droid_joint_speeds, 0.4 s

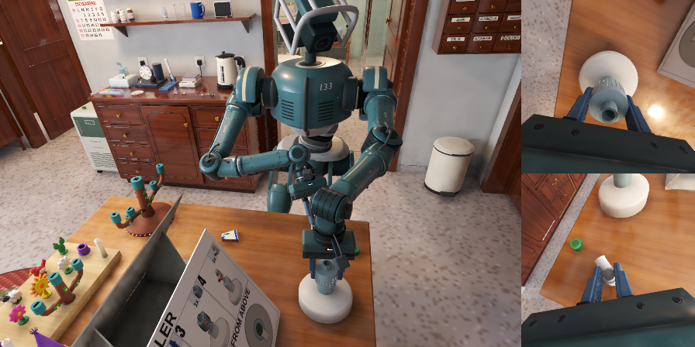R joints 54 16 -80 118 -160 85 62, 412 70 65, 59 34 -73, 49 -87 0, 20. L joints 84 3 -73 30 -108 93 33, 636 115 101, 0 0 -100, 13 -99 0, 51. Torso joints 355. Base. Camera 1144 130 723, -80 -25 -55, -25 97 -7

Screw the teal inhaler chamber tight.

[0.00, 0.00, 0.00, 0.00, 0.00, 0.00, 0.00, 1.00, 0.00, 0.00, -0.02, 0.00, 0.01, -0.01, -2.08, 0.62, -0.001, 0.000, 0.000, 0.000]
